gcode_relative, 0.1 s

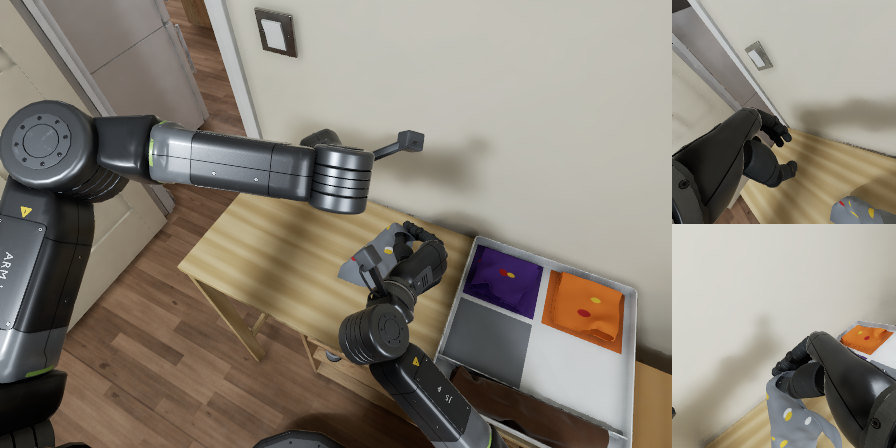R 548 -38 1080, 72 53 -44, 64 -76 13, 0, tips 13 39 125, 25 49 125, 5 50 127, -10 43 56, -22 42 51. L 559 106 1149, 29 8 -95, -60 -76 -25, 29, tips 15 -25 124, 24 -69 125, 6 -69 125, -10 -40 66, -21 -39 60. Base. Camera 182 -123 1613, 50 31 -81, 47 -88 -5

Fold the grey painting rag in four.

T1 G91 G1 X0.1 Y-3.6 Z1.6 A-1.3 B1.7 C2.1 S0.1
T2 G91 G1 X-0.3 Y3.1 Z1.3 A-0.8 B-0.6 C-1.9 S28.9
